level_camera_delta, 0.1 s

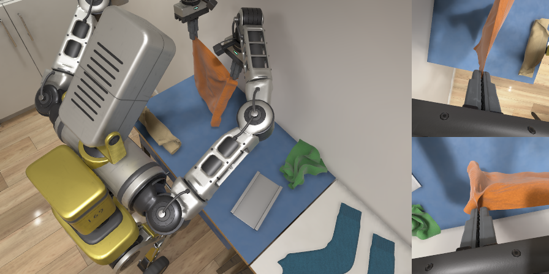R 171 680 665, 0 100 0, -64 0 77, 2. L 31 674 833, 14 98 -15, -76 1 -65, 2. Base. Camera 1789, 9 85 52, 99 -11 0

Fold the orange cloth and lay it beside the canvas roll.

R498497502500500500498 L498497501499501501503 B500500500
